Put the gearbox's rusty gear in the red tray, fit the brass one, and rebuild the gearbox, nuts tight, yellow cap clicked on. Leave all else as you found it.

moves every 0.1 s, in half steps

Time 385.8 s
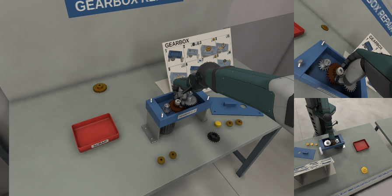C543 R539637388500600500466500594021t515522624i515572626m506544574e580557284

hold
Rt500506500i500494500
hold
Rt500506500i500494500
Rt500505500i500494500
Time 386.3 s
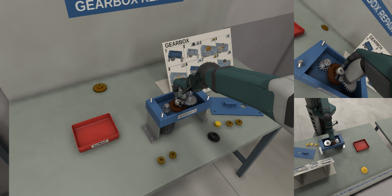C543 R538637388500600500466500594013t515527625i515566626m506544574e580557284

Rt500504500i500498500
Rt500504500
Rt500503499i500494498
Rt500504499i501491498m500500497
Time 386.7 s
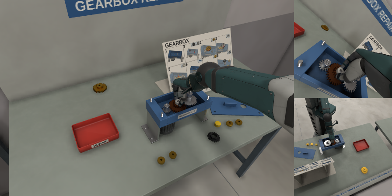C543 R538637388500600500466500594010t515530625i515565626m506544574e580557284

hold
Rm500500497
Rm500500497
Rt501505498m500500497
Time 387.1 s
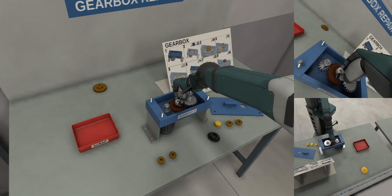C543 R538637389500600500466500594009t515529625i515564626m506544570e580557284

hold
Rm500500497
R501496498
R501490498
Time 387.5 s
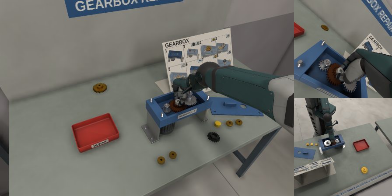C543 R538637388500600500466500594009t515530624i515564626m507544567e580557284

R503476499
R502466494
R507472473
R511484446
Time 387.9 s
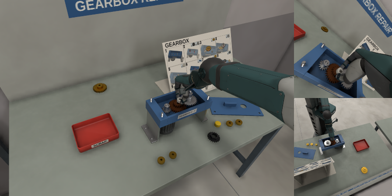C543 R540632384500600500466500594010t515529624i515563626m507544566e581555280

R517498418500498500500
R519508402500496500500
R518526399500496500500
R516548409498496499500
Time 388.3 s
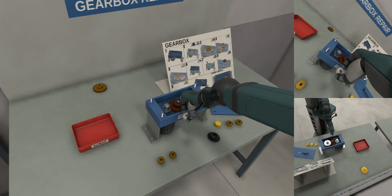C543 R543635364500600501464499593010t515529624i515563626m507544566e586550264

R512574429498496499500
R508592449
R504604469
R503606482
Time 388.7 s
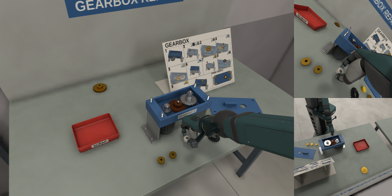C543 R545656354500600500463500593010t515529624i515563626m507544566e587550262

R501592492
R500570496
R499548497
R501532498t500504500i501495499
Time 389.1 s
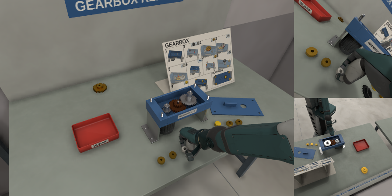C543 R545669353500600500463500593010t515529624i515563626m507544566e583552272

R500514500t500501500i500498500
R500504500t500499500i500501500
Rt500498500i499504500
Rt500496500i500506500
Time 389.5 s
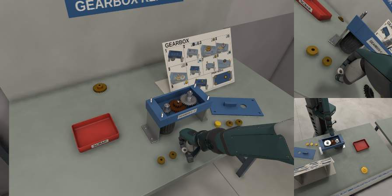C543 R545671353500600500463500593013t515526624i515564626m507544566e582553273

Rt500492500i500511500m500500502
Rt500495500i500510500m500501504
Rt500498500i499508499
Rt500501500m500499505
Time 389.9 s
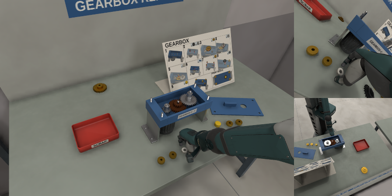C543 R545671353500600500463500593024t515521624i515575625m507545570e582553273

Ri500501500m500499504
Ri500497500
hold
Ri500497500
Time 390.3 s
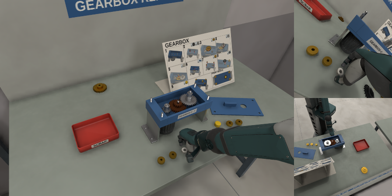C543 R545671353500600500463500593022t515522624i515573625m507544574e582553273

R500496500
R499478502m500500501
R499456502
R499426502t500499500
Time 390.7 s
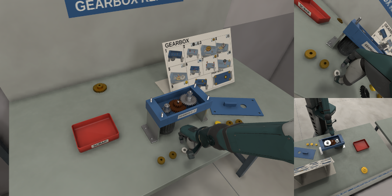C543 R545664354500600500463500593021t515522624i515572625m507543574e583552270

R500404506
R501390513499504502500
R504390521498508504500
R505394535498512504500
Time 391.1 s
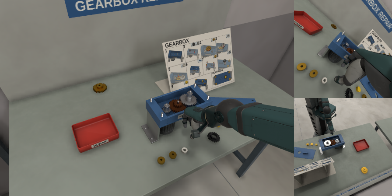C543 R546641357498600500466499594022t515521624i515572625m507543574e588549258

R508402549498514506500
R511418567498520510500
R513436583497526512500
R515458599498530514500
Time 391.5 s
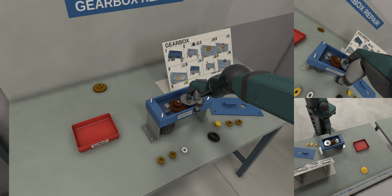C543 R547625370492600499480500598022t515521624i515572625m507543574e588550262

R517478606498530514500
R519494601498528514500
R518508587501524513500
R511526557501516509500
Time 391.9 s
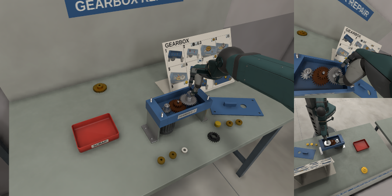C543 R550623391481598500500501600022t515521624i515572625m507543574e585554278

R506538526500508504500
R505542509
R504538502
R501526498
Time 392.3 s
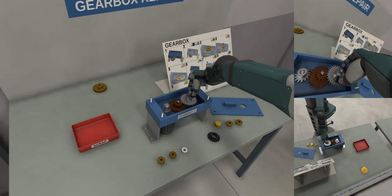C543 R551631395479598500504501600022t515521624i515572625m507543574e584556283

R500512500
hold
hold
Rt500505500i500496500
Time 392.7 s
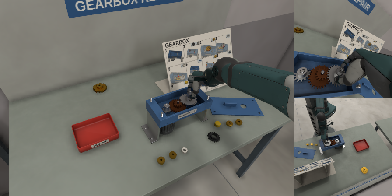C543 R551633395479598500504500600022t515521624i515572625m507543574e584556283

hold
Rt500505500i500496500
Rt500505500i500496500
Rt500504500i500496500
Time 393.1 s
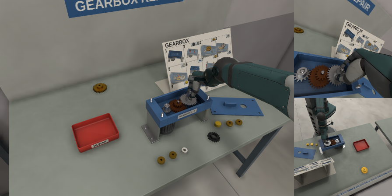C543 R551633395479598500504500600014t515527625i515568625m507543574e584556283

Rt500505500i500496500
Rt500504500i500496500
Rt500504500i500495500
Rt500503499i500497499
Rt501510497i502491497m500500498
Rt502516494i503485494m500500497
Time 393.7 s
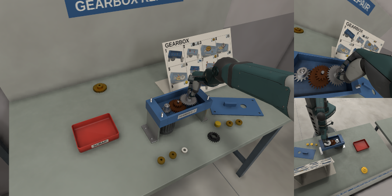C543 R551633395479598500504500600007t515532624i516563625m507544573e584556283

Rt502518494i503483494m500500497
Rm500500497
Rm500500497
Rm500500497
Rm500500497
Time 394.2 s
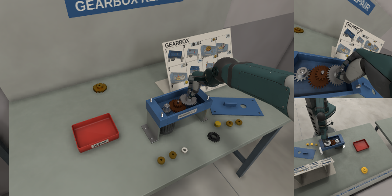C543 R551633395479598500504500600006t515532624i516563625m507544569e584556283

R498498499
Rm500500497
hold
Rm500500497
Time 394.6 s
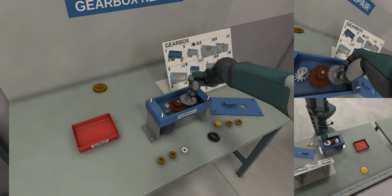C543 R551633395479598500504500600006t515532624i516563625m507544565e584556283

hold
R500492500
R500482500m500501499
R501466498
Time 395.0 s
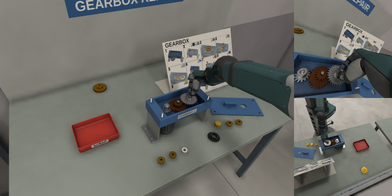C543 R551631395479598500504501600006t515532624i516563625m507544563e584556283

R501450498
R500440500
R500434500
R503440493
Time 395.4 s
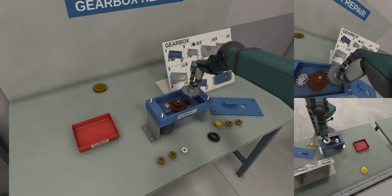C543 R551618394479598500504500600006t515532624i516563625m507545563e585555280

R505458483
R512478460
R523492429
R530506411500502500500
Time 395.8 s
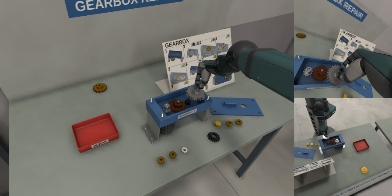C543 R554615383479598501504500600006t515532624i516563625m507545563e587552271

R532520407
R528546416500502500500
R523574434
R517594453498502499500
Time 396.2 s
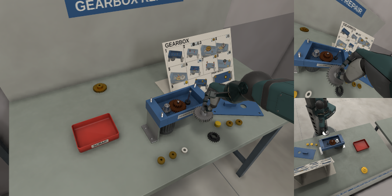C543 R560627367479598502506499600006t515532624i516563625m507545563e591549256

R513602469
R509606478
R505606487
R502596494
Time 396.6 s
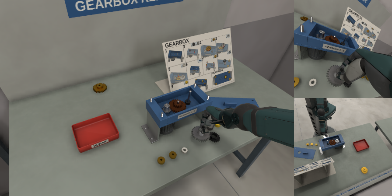C543 R561648363479598501506500600006t515532624i516563625m507545563e589549261

R501578498
R501556498
R501538498
R500522500t502509498i501492498
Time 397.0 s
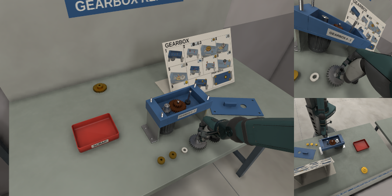C543 R561663363479598501506500600007t515532624i516563625m507545563e588551270

R500510500t500501500i500499500
Rt500498500i500502500
Rt500496500i500504500
Rt500490500i500508500m500499503
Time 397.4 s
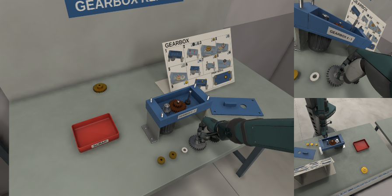C543 R561663363479598501506500600012t515529624i516566625m507545563e587551271

Ri500508500m500500506
Ri499504500m500500506
Rt500498500m499500506
Rm499499505
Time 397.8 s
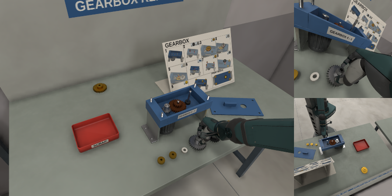C543 R561663363479598501506500600022t515521624i515572625m506544571e587551271

Rm500499504
Rm500500502
hold
hold
R500482500m500500501
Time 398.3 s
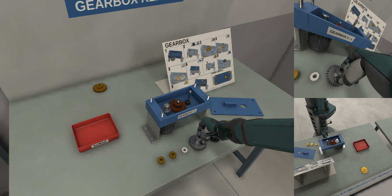C543 R561663363479598501506500600022t515521625i515572625m506543574e587551271

R498460499t500495500i500505500
R497434503500498500500
R492416508501496498500
R484408517500490494500
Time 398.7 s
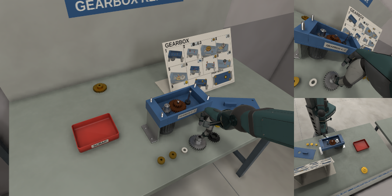C543 R560648364480598501504500600029t515517625i515577625m506543574e589550263

R475406529502482490500
R464420539502476486500
R456438544502472484500
R450458547502470484500
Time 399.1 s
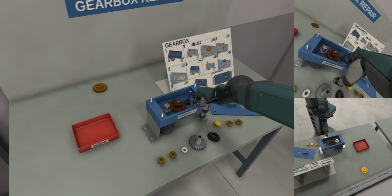C543 R553632372491600500485499599029t515516624i515577625m506543574e588550263

R450472548504470484500
R451482551504470484500
R449490550504470484500
R452502547504472484500
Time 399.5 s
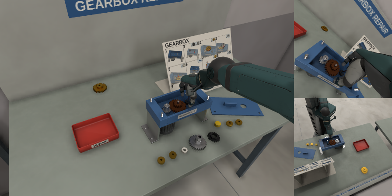C543 R543628384504600502463500593029t515516624i515577625m506543574e584553275

R459516541505476487500
R474534526503484493500
R486546512503492497500
R495544502
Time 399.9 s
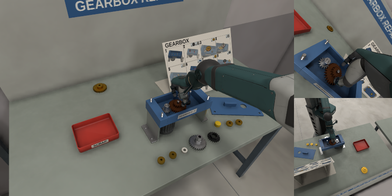C543 R539635389509600504454500589029t515516624i515577625m506543574e580556283

R498536499
R500524500500500500500
R500510500
R500502500
